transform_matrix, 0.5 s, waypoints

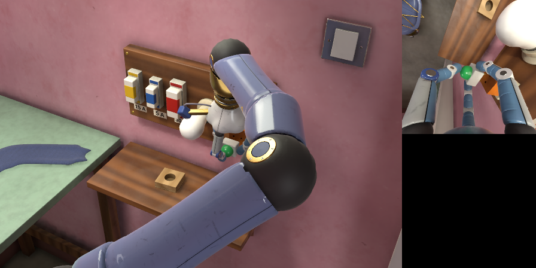R 573 -22 1007, 20 7 -98, 98 -9 20, 35, tips 0 -25 147, 24 10 149, -24 11 150. Camera -210 -335 1672, 72 35 -60, 43 -90 0
matrix: 0.073 0.976 0.204 0.573 0.993 -0.090 0.074 -0.022 0.091 0.197 -0.976 1.007; gripper: 0.035; thumb: 0.000 -0.025 0.147; index: 0.024 0.010 0.149; middle: -0.024 0.011 0.150

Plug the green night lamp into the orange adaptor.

matrix: 0.088 0.974 0.209 0.578 0.993 -0.103 0.063 -0.022 0.083 0.202 -0.976 1.007; gripper: 0.021; thumb: 0.000 -0.023 0.147; index: 0.011 0.007 0.146; middle: -0.011 0.007 0.146
